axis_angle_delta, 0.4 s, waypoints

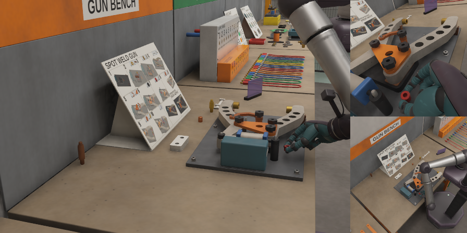R 230 347 42, 72 16 -67, 22 -98 0, 6, tips 15 32 124, 15 62 124, 7 44 65, -10 42 58, -21 41 53. Base. Camera 191 1428 487, 31 -90 -32, -95 -32 -1

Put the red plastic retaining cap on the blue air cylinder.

position: -4.6 0.0 2.5; rotation: -0.71 0.11 0.69 16.3; gripper: 0.0; thumb: 0.1 0.2 0.0; index: 0.0 -0.3 0.0; middle: 0.0 0.0 0.0; ring: 0.0 0.0 0.0; little: 0.0 0.0 0.0
base: 0.0 0.0 0.0
